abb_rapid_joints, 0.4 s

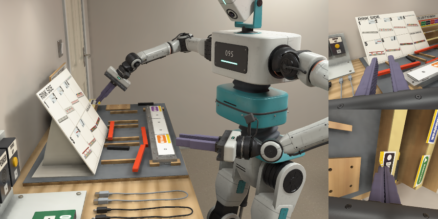R joints 90 99 -102 104 -120 41 -49, 478 -611 62, 63 -25 -74, 69 -27 68, 0. L joints 0 82 -36 119 -133 -28 15, 467 212 129, 70 -72 0, -72 -70 0, 24. Torso joints 399. Base. Camera 972 1128 531, -42 -86 -28, -90 44 -1
T_ROB_R: MoveAbsJ [89.6,99.2,-102.4,103.6,-120.2,41.1,-49.2], vmax, fine, tool0;
T_ROB_R: g_MoveTo 0.1;
T_ROB_L: MoveAbsJ [0.0,82.5,-36.2,119.3,-133.1,-27.7,14.8], vmax, fine, tool0;
T_ROB_L: g_MoveTo 23.9;
Set_torso [399.3];
Set_base [0.0,0.0,0.0];

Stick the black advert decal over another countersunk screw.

T_ROB_R: MoveAbsJ [90.6,100.4,-99.9,105.0,-119.6,43.0,-50.4], vmax, fine, tool0;
T_ROB_R: g_MoveTo 0.2;
T_ROB_L: MoveAbsJ [-0.7,83.0,-36.2,119.3,-132.5,-28.8,14.2], vmax, fine, tool0;
Set_torso [400.5];
